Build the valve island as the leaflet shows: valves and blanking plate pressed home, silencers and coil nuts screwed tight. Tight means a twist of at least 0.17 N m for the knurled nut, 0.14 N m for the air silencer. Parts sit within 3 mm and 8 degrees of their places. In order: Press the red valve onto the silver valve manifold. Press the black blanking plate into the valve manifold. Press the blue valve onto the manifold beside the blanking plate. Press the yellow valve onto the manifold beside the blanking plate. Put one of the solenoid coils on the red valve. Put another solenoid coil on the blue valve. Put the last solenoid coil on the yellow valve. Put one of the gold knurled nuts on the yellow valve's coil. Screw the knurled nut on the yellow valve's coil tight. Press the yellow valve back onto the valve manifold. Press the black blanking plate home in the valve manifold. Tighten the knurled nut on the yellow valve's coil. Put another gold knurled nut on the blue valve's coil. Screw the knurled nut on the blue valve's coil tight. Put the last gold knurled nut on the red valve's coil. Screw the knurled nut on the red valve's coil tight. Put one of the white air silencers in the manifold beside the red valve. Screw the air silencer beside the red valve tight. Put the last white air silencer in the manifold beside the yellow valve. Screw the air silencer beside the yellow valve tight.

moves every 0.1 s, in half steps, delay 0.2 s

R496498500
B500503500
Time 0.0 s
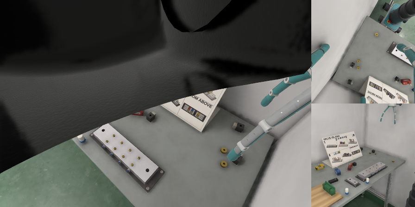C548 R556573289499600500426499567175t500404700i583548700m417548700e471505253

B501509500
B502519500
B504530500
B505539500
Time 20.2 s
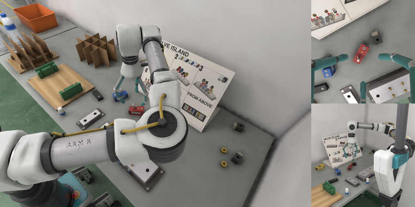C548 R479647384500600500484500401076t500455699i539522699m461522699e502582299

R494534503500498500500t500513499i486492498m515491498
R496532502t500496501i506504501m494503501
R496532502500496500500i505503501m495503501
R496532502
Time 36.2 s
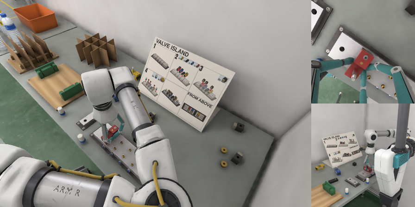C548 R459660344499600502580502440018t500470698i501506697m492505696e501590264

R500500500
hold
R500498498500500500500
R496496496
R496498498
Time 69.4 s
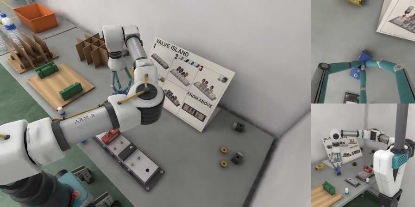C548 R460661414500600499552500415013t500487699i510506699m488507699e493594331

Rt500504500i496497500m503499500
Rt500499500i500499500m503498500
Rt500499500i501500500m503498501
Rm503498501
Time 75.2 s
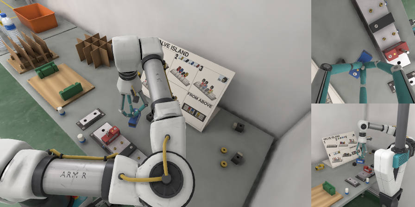C548 R479644358499600500403499525002t500491698i506504698m495503698e502587273

R478498452500542500500e491496447
R463498447500536500500
R451498442500528500500
R440500439502520500500
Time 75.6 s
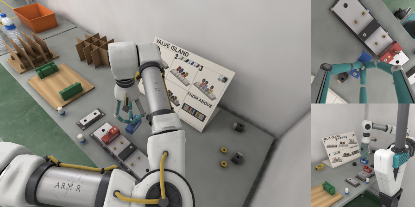C548 R477644349500600500413499550002t500491698i506504698m495503698e501587265

R436504438502514500500
R445512447
R461518463500504500500
R478514480
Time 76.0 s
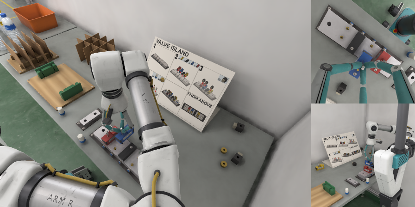C548 R467644338500600502420499560002t500491698i506504698m495503698e499587256

hold
R494500499
hold
hold
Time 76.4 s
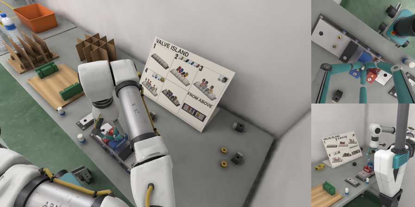C548 R464647335500600502421499561002t500491698i506504698m495503698e498588254

Rt500529486i467471477m530480482
hold
hold
R496500500502500498500
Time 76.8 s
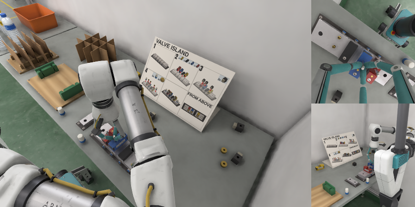C548 R463647335500600502421499561002t500491698i506504698m495503698e498588254

R496504500
R496506500504500496500
R496506502504500498500
R496506502504500498500
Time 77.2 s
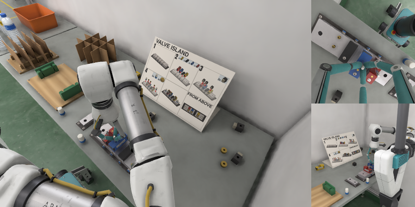C548 R463648335501600503421499561002t500491698i506504698m495503698e498588254

R496504500504500498500
hold
R496498500
hold
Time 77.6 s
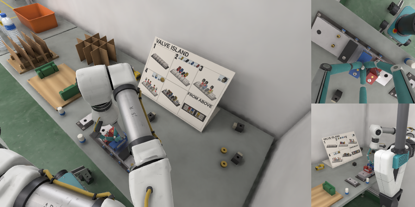C548 R463650335502600505420499561002t500491698i506504698m495503698e497589253

hold
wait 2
R498502500
R498508500m529481483
R496512500
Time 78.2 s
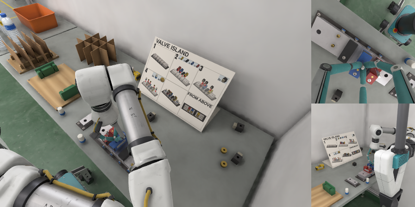C548 R463650335502600505421499561002t500491698i506504698m495503698e497589253

R496514500
R498514500
hold
R500510502
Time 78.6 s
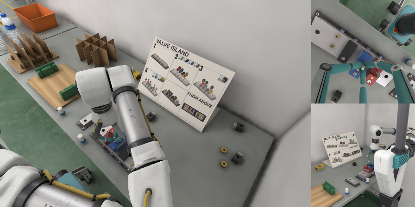C548 R463651335502600505420499561002t500491698i506504698m495503698e497589253

R500510502
R500512502
Rm528481485
R500512502
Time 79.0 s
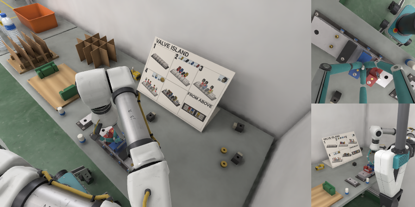C548 R463652335502600505421499561002t500491697i507504698m495503698e497590252

hold
R498510500
R498512500
hold
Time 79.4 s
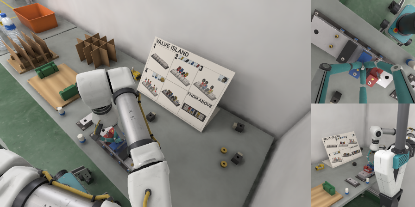C548 R463652335503600505421499561002t500491698i506503698m495502698e497590252

hold
R498512500
hold
R498514500t500530487i464480479m534481479
hold
R498512500
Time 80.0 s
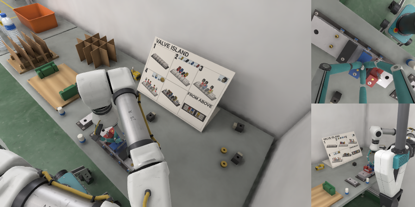C548 R463652335503600505421499561001t500491698i506504698m495502698e497590252

R492506499i477480484m533487482
R488504497i484483488m536493482
R488506497t500514495i493485494m524500490
R490510497i494485495m522501491
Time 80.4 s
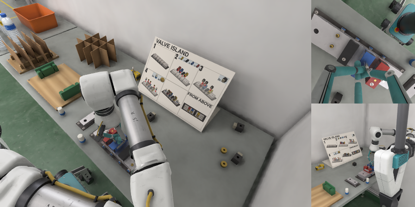C548 R464654336503600505421499561023t500510690i476498685m507482688e497590252

R489510495t500512496m522501491
R496496498500500500500t500512496i494484494m522501491
Rt500503500i504489501m512506498
Rt500491506i519497509m498514506
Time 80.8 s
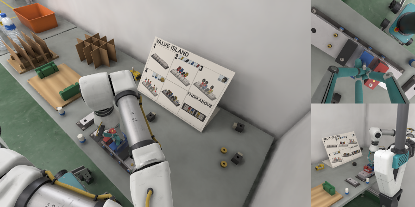C548 R464655336503600505421499561028t500514691i473498686m510482689e497591253

Rt500484508i529503512m488520510
Ri527502511
Rt500486506
hold
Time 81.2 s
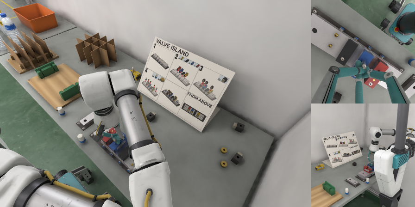C548 R464654336503600506421499561011t500507696i484504693m500489696e497590252

hold
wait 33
R496494498
R498490498
R498488498
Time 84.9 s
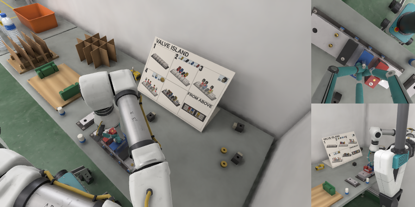C548 R464655336503600505421499561010t500507696i484504693m499489697e497590252

R496488500
R496488500
R496486500
R496486498
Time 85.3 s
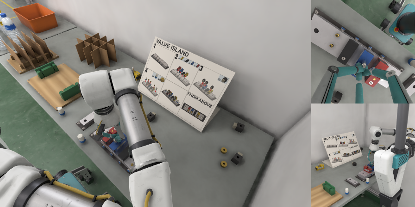C548 R464653336503600505421499561010t500506696i485503694m499488697e497590253

R496486498
R496486500
R496486500
R496486500
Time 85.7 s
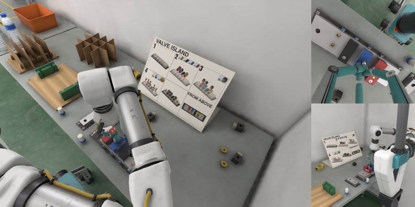C548 R464651336503600505421499561010t500506696i485503694m499488697e497589253

R498486500
R498486500
R496488500
R496488500
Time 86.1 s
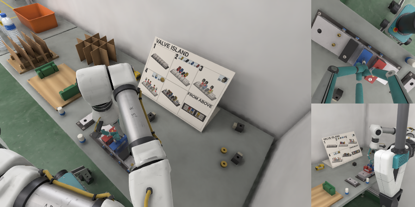C548 R464649336503600505421499561010t500506696i485503694m499488697e498589253

R496486498
R498486498
R496488498
R496488500
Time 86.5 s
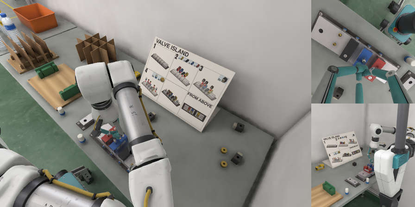C548 R464647336503600505421499561010t500506696i485503694m499488697e498588253

R496488500m499513503
R498486500
R498486500
hold
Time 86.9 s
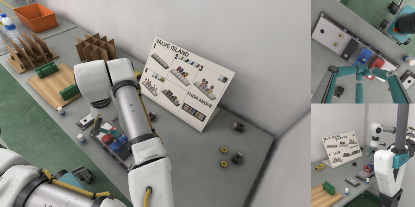C548 R464645336503600505421499561010t500506696i485503694m499488697e498588253

hold
R496496500
hold
hold
hold
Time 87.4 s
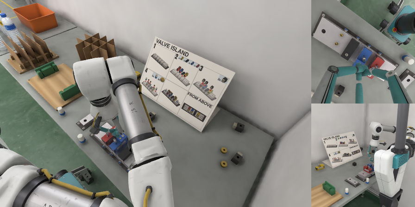C548 R464644336503600505421499561010t500506696i485503694m499488697e498588254

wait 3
Rt500489503i518500506m497512503
Rt500479504i527505507m488517504
Rt500477503i537511506m478524503
Rt500471503i540513506m476526503
Rt500479501i521508501m486514500
Rt500487500
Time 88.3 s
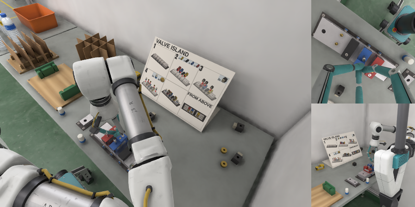C548 R464644336503600505421499561021t500485699i513510700m483507700e498588254

hold
hold
hold
hold
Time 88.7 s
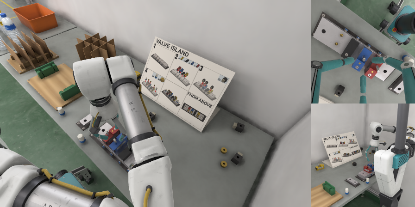C548 R464644336503600505421499561050t500469699i527515700m473516700e498588254

R500498504498500500500t500505500i495497500m505497500
R505498508t500511500i490494500m510494500
R509500513494500503500t500512500i489494500m511494500
R512500517492502503500t500512500i489494500m511494500
R514502519492502505500t500503500i498499499m502499499
R514504519t500508497i489493496m511493496
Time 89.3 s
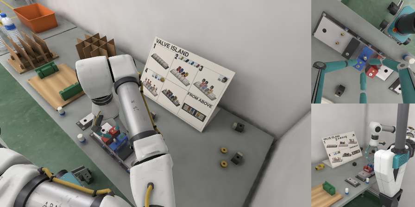C548 R465644337502600503421499561026t500481699i516509700m483510700e499588257

R514508517t500502500i498498500m502498500
R513510515t500503501i498499501m502499501
R511514513t500501502i501501502m499501502
R507518509t500506498i492496497m508496497
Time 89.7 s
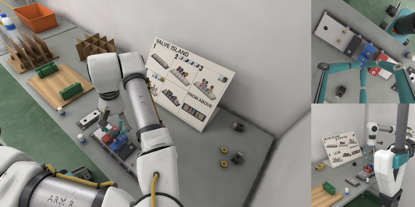C548 R468645340500600500421499562010t500487699i509505698m491505698e500589260

R503522506t500516493i478488490m521488490
R498522504t500500501i501501501m499501501
R498518502t500496502
R496512500m496503502
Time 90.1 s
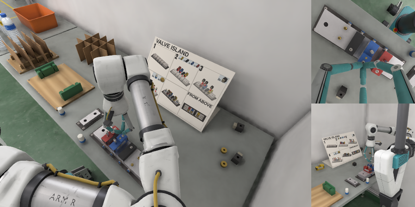C548 R470649342500600500421499562000t500494697i504502697m495502697e500590260

hold
hold
R498498500
hold
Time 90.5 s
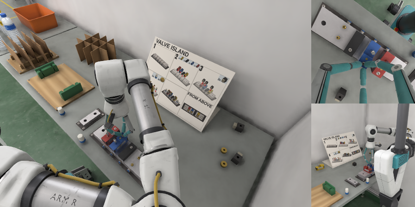C548 R470651342500600501421500562008t500489699i508505700m491505699e500591260

hold
R496502500
R496506500
R496512500
R498514500
R498514498
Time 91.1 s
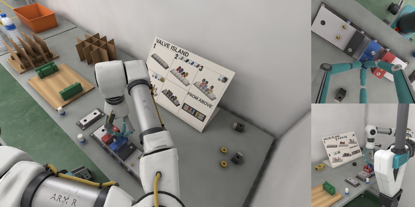C548 R470653342500600501421499562008t500489699i508505700m491505699e500591260

R498516498
hold
R496510498t500500501i503500501
R496512498t500502499i498497499m504498499
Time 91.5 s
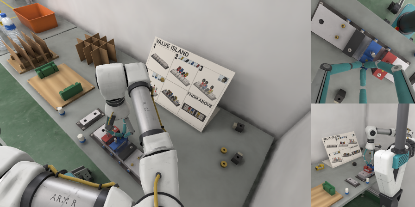C548 R470654342500600501421499562008t500490699i507505699m490505699e500592259

R496514496t500506498i493495497m509496497
Rt500508497i490493496m512494496
R496514498t500511497i489493495m513492495
R494514499t500510497i489494495m512493495
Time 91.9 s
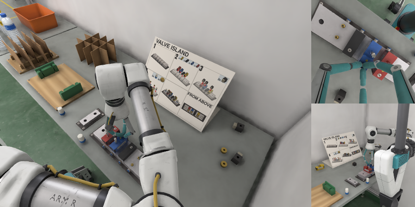C548 R471654342500600501421500562000t500491697i504502697m494503697e500592259

Ri490495496m511494496
Rt500507498i491496496m509495496
R494514499i491496497m509496497
hold
R494516499i491495496
Rt500508498m510495496
hold
Ri490495496
R494514501t500509498i489494496m511494496
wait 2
R494516499
Rt500508498i490495496m510495496
Ri491496496
Rt500507499i491496497m509496497
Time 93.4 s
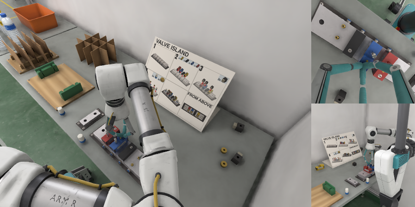C548 R471655342501600501421500562000t500493697i503501697m495502697e500592260

hold
Rt500508498i491495496
R496500500500500500500t500507498
Rt500506499i492496497m508496497
R494496501498500502500
R494486501t500505499i493497498m507497498
R496472500t500496502i505504502m496503502
R498460500t500496502
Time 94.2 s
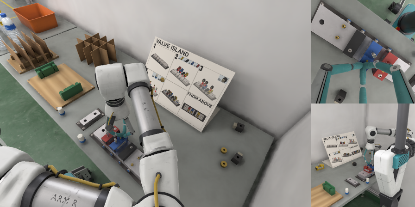C548 R470654342500600500421500562000t500493698i504502697m495502697e500592260

R496504498
hold
hold
hold
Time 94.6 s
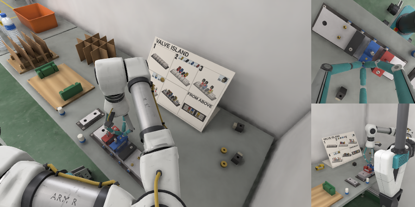C548 R470652342500600500421500562007t500490700i508505699m491505699e500592260

R496498500
R496492500t500496500i504502501m497502501
R496474500t500490500i509505501m492505501
R496454502t500486500i513507500m488507500
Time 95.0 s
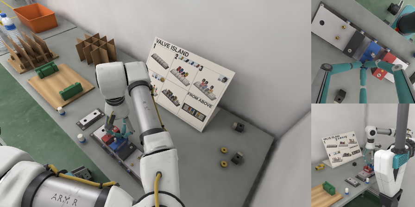C548 R470653342500600500421500562010t500488700i509506699m490505699e500592260

R494442503t500484500i515508500m485508500
R496444502t500484500i515508500m485509500
R496462500t500485500i514508500m486508500
hold
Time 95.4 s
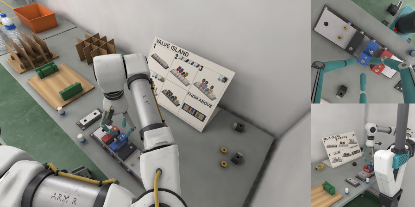C548 R470645342500600500421500562049t500468700i527515700m473515700e500589262

Rm495503500
hold
hold
hold
hold
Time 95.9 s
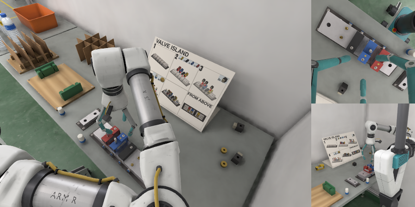C548 R470643342500600500421500562069t500459700i536520700m464521700e500589262

R496500500
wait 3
R495494509502484500500t500503500i497498500m503498500
R494490519502468500500t500507499i491495499m509495499
R491484531500446500500t500502500i498499500m502499500
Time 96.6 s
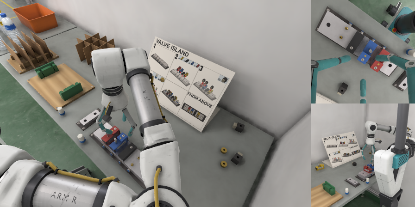C548 R470643342500600500421500562069t500459700i535520700m464521700e500589262

R488482541500430500500t500500499m499500500e510494543
R488482549500420500500t500498500i503502500m498501500
R487484553500418500500
R487484553500418500500
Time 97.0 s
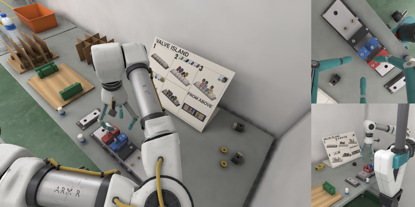C548 R469641348499600500405499531062t500463699i532518700m468518700e502588270

R483486556502416500500
R483488558502416500500
R483492560502416500500
R481494560500416498500e497498560
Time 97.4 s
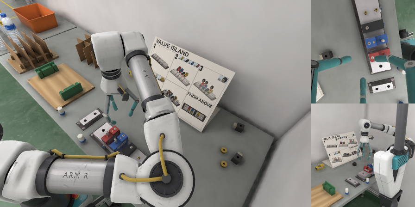C548 R467638358499600500402499481062t500462699i533519699m468518699e504588282

R480494562500416498500e495484557
R476494566502416500500e493472557
R476498568502418500500
R476498572502418500500
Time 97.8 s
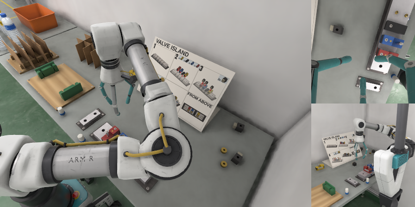C548 R464637369499600499425499434062t500462699i533519699m468518699e503585294

R476494572502416500500
R474494573502416500500
R475494575502416500500
R477496574502416500500e482492568
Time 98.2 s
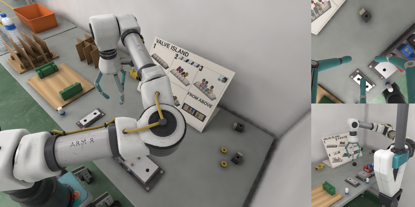C548 R461637382499600499467499406062t500462699i533519699m468518699e501584308

R479496574502416500500e479474560
R481496574502416498500
R483492574502416498500
R481498576502416500500
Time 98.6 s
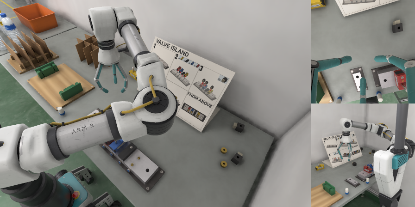C548 R458637395499600499518499402062t500462699i533519699m468518699e497581320

R481502580500416500500
R479502582502418500500
R479504580502416500500
R485504578502416500500
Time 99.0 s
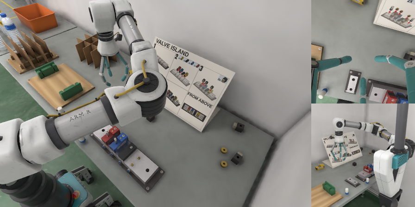C548 R455637409500600498564499423062t500462699i533519699m468518699e491581333

R491508577502416500500
R497506577502416500500
R505506576502416498500
R517504575502416498500
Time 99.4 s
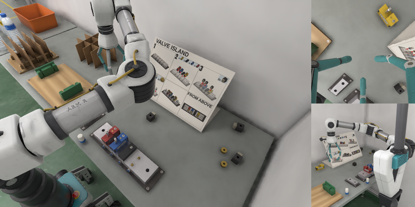C548 R453638424500600499594500465062t500462699i533519699m468518699e484581344

R531506578504416496500
R546514582504418496500
R558522589505418493500
R562532591505420493500
